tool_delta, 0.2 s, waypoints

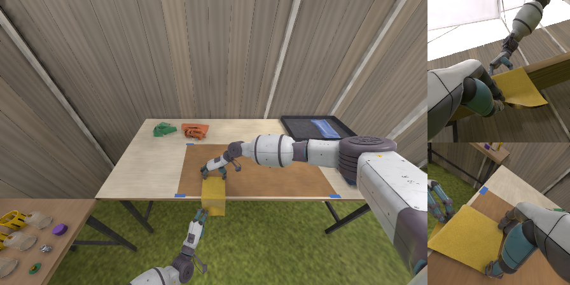R 4 731 503, -1 100 0, -100 -1 6, 92, tips 23 2 153, 30 114 154, 5 113 154. L -49 836 329, 34 35 87, 0 93 -37, 0, tips 18 -48 153, 30 -62 155, 6 -64 154. Base. Head 0 42. Camera 1550, 0 67 74, 100 0 0

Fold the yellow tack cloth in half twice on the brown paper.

R485500503500500499499t499500500i500499500m501500500 L501488496495500498500t506473489i499519492m501507497 B500500500 E500500
